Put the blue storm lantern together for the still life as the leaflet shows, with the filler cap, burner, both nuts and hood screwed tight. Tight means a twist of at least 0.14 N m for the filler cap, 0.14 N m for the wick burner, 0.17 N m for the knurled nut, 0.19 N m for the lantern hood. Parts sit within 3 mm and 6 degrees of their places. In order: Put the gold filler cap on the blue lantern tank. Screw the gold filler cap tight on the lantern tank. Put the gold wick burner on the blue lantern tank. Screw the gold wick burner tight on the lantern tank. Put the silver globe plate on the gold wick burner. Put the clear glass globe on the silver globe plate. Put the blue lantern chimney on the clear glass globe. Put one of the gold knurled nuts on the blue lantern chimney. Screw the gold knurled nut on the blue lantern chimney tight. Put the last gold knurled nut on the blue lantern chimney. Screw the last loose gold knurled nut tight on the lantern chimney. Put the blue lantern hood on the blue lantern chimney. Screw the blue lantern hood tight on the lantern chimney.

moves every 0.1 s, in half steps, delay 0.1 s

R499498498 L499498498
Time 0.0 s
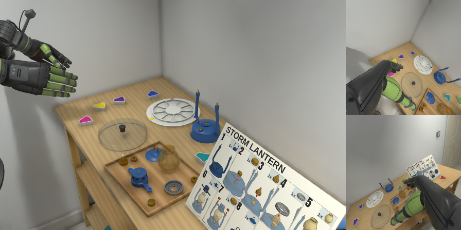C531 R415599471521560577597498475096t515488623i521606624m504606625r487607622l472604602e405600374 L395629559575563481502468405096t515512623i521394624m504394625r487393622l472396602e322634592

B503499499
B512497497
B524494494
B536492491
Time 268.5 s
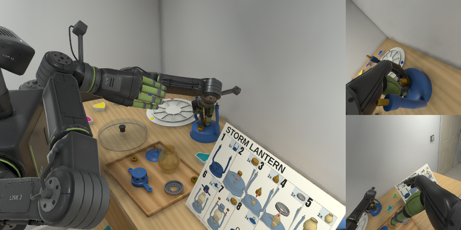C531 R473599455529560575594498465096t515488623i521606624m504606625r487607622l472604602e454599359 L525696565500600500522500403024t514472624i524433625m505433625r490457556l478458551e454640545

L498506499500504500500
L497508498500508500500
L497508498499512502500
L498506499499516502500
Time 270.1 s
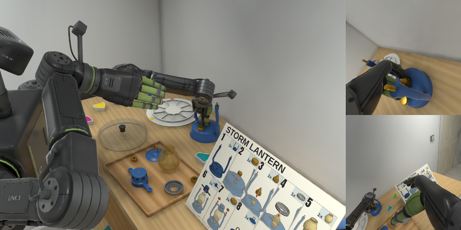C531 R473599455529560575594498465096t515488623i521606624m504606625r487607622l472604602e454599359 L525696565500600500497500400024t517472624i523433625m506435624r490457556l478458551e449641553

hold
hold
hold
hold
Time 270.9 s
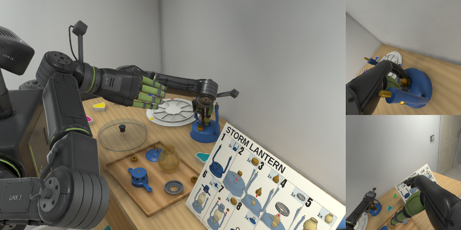C531 R473599455529560575594498465096t515488623i521606624m504606625r487607622l472604602e454599359 L525696565500600501509501400024t513472624i524433625m506434625r490457556l478458551e451641550

L494490498
L492484497t504469488i498515496
L486484492
L481486485
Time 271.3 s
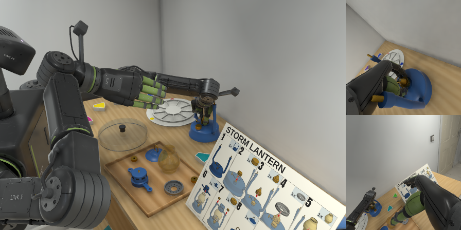C531 R473599455529560575594498465096t515488623i521606624m504606625r487607622l472604602e454599359 L524695565500600501515501401023t509471623i524434625m506433625r490457556l478458551e452641548

L476490482500500500500t508471489i498515495m499515494
L473492482
L475494483
L477494485t508470489i497515495
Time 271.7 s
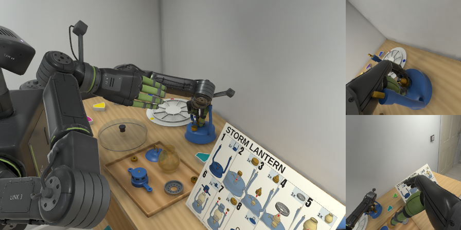C531 R473599455529560575594498465096t515488623i521606624m504606625r487607622l472604602e454599359 L519695562500600501515501401023t510471624i525434625m506433625r490457556l478458551e448641553

L481496488
L488498493t508473490i497514495m500512495
L495500496t507474491i497513496m500511496
L497502498t508471489i497515495m500512495
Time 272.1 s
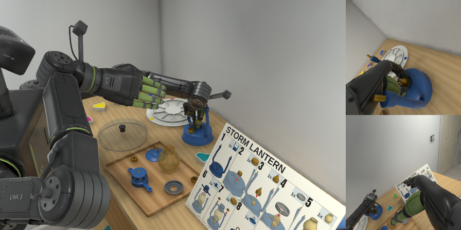C531 R473599455529560575594498465096t515488623i521606624m504606625r487607622l472604602e454599359 L517696560500600501515501401023t512472624i525434625m506434625r490457556l478458551e446642555

Lt507469488i497516495m500513495
L496500499
Lt507469488m499512496
L497500498
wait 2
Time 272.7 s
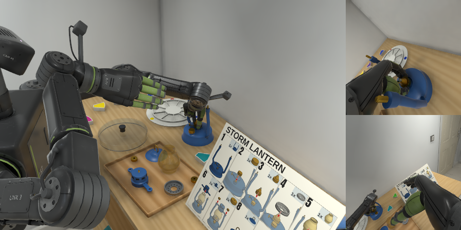C531 R473599455529560575594498465096t515488623i521606624m504606625r487607622l472604602e454599359 L517696560500600502515502401023t513472624i525434625m506434624r490457556l478458551e447642555

L497502498497502500500
L498502499497506500500t508469488
L497502500500512500500
L498502499500514500500
L498502499498516499500
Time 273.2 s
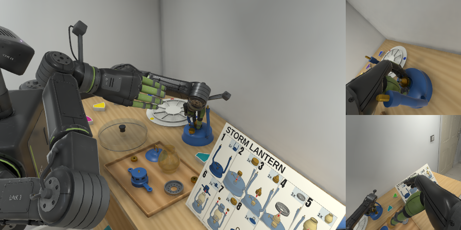C531 R473599455529560575594498465096t515488623i521606624m504606625r487607622l472604602e454599359 L516696560500600502510502401023t514472624i525434625m506435624r490457556l478458551e446642556

L498504499497516500500
L500504500497516500500
L500504500500516500500i497517494m500509497
L501504498500516500500
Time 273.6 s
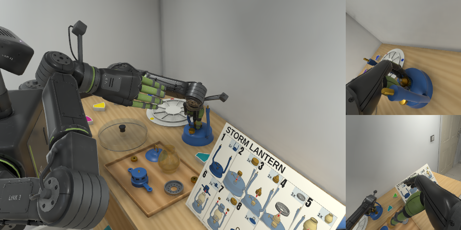C531 R473599455529560575594498465096t515488623i521606624m504606625r487607622l472604602e454599359 L516696560500600501497501400023t517473624i524434625m505436624r490457556l478458551e443642560

L501504498497518500500
L501502498498518499500
L501502498500518500500t501468487m501508497
L501504498500514500500
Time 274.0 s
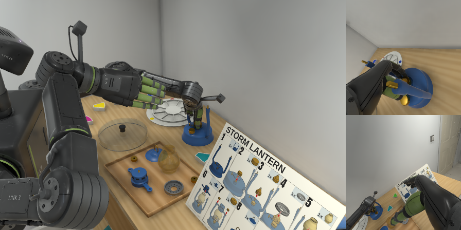C531 R473599455529560575594498465096t515488623i521606624m504606625r487607622l472604602e454599359 L516696560500600501487501401023t519473624i523433625m505437624r490457556l478458551e441642562

L502504497498510499500t498468487m501507497
L502502497498508499500
L502502497497508500500
L502502497499508502500t496469488
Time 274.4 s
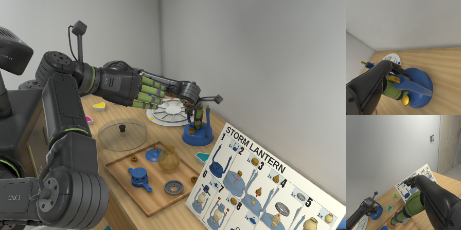C531 R473599455529560575594498465096t515488623i521606624m504606625r487607622l472604602e454599359 L516696561501600501480502402023t520472624i523433625m505437624r490457556l478458551e439642563

L502502497500508500500
L502504497498510499500
L501502496498510499500t495469488m501507498
L501502496498508499500
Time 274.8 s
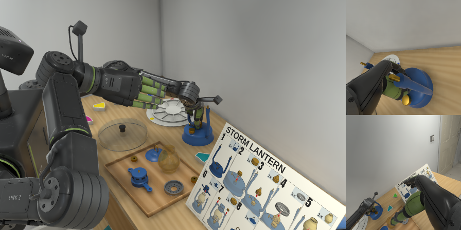C531 R473599455529560575594498465096t515488623i521606624m504606625r487607622l472604602e454599359 L516696561500600501476501403023t520472624i523433625m505436624r490457556l478458551e439642564

L502502497497508500500t494469488
L501504496499508502500
L501504496500508500500t493469487
L498498499500500500500
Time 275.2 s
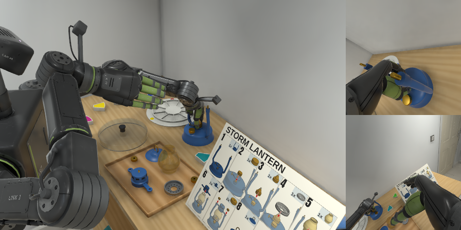C531 R473599455529560575594498465096t515488623i521606624m504606625r487607622l472604602e454599359 L516696561500600502472502404023t519472624i523432625m505436624r490457556l478458551e438642564

hold
Lt492469487
hold
hold
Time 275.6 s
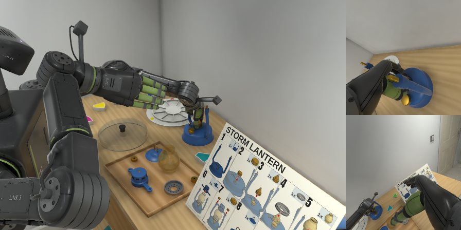C531 R473599455529560575594498465096t515488623i521606624m504606625r487607622l472604602e454599359 L516696561500600502474502404023t517472624i523432625m505436625r490457556l478458551e438642564

hold
Lt497477492i499514496m501506498
Lt498492498i500505499m500502499
Lt500501500i500499500m500499500
Lt500503500i499497500m500497500
Lt499505500i499495500m500495500
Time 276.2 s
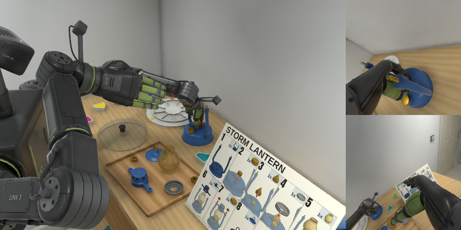C531 R473599455529560575594498465096t515488623i521606624m504606625r487607622l472604602e454599359 L516696561500600502473502404025t518473624i524431625m505435624r490457556l478458551e438642564

Lt498508500i500492500m501490501r500502504l500502503
Lt498507500i500495500m501489501l500501503
Lt498503500i500499500m501490501r500502507l501502505
L498496499t499500500i500502500m500499500r500500504l501501502
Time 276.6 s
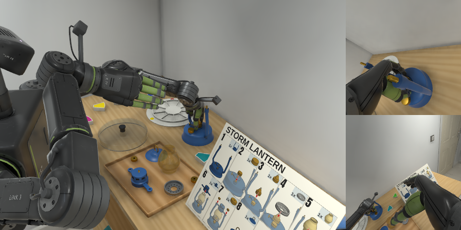C531 R473599455529560575594498465096t515488623i521606624m504606625r487607622l472604602e454599359 L516696560500600501473501404041t516481624i524424626m506426625r490459559l478459553e438642564

L498484499500498500500r500500504l500500502
L498474499500494500500m500503500r500500502l501501503
L498476499500492500500r500500502
L498482499500490500500r500500502l501501503
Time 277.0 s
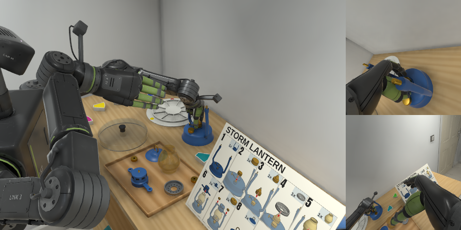C531 R473599455529560575594498465096t515488623i521606624m504606625r487607622l472604602e454599359 L516693561500600501475501403041t515481624i524426626m506425625r490459564l479461557e439640564

L498486499498488499500
L498488499498486499500r500501501
L498484499500482500500
L500480497500482500500
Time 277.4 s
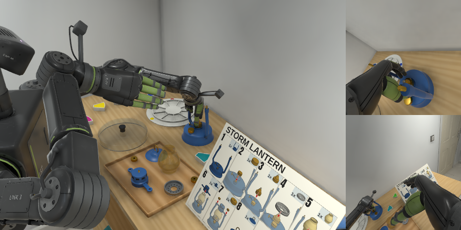C531 R473599455529560575594498465096t515488623i521606624m504606625r487607622l472604602e454599359 L516691561500600500483500401041t515481624i524426626m506425625r490459566l479461559e440640563

L500472497500482500500
L498464499500484500500
L498446499
L497432498500498500500
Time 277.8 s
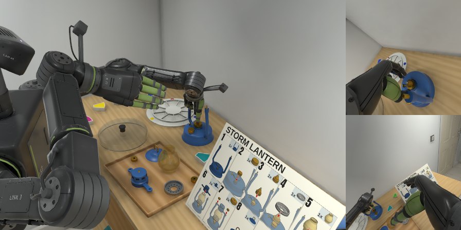C531 R473599455529560575594498465096t515488623i521606624m504606625r487607622l472604602e454599359 L516686561500600500497500400041t515481624i524426626m506425625r490460566l479461559e443638560

Re502502501 L497418498e504460498
L496416489500502497500
L489442459499508489500
L480474427496512479500e481490518
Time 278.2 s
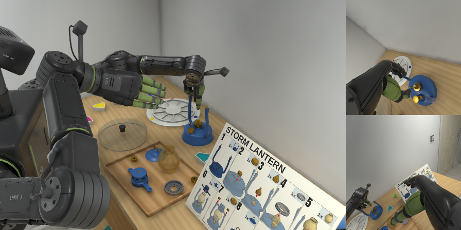C531 R473599455529560575594498465096t515488623i521606624m504606625r487607622l472604602e454599360 L516670560501600500497500400041t515481624i524426626m506425625r490460566l479461559e443631560

L474502412494514475500e480494520
L472518408493516472500
L475526408493518472500
L478528407494516475500
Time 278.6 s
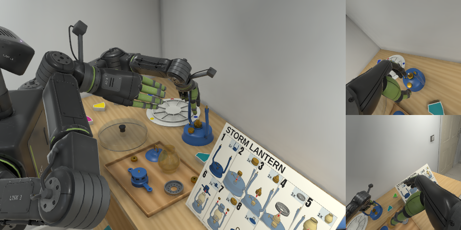C531 R473599455529560575594498465096t515488623i521606624m504606625r487607622l472604602e454599360 L512669542519598495486498401041t515481624i524426626m506425625r490460566l479461559e439631564

L478526410494516475500
L478522413494516478500e506516495
L480518424495512481500
L481514433495512481500
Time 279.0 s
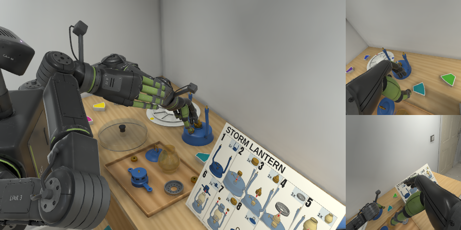C531 R473600455529560575594498465096t515488623i521606624m504606625r487607622l472604602e454599360 L508675523536593488474498404041t515481624i524426626m506425625r490460566l479461559e439636564

L483514439495512484500
L485516443497510485500
L488512450497508488500
L489510459497506490500
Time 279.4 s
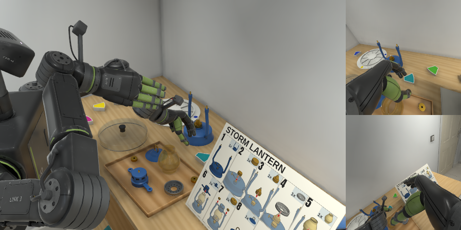C531 R473599455529560575594498465096t515488623i521606624m504606625r487607622l472604602e454600360 L505678509547587482466499406041t515481624i524426626m506425625r490460566l479461559e441640561

L490506467497504490500
L489506474499504492500
L493502487
hold
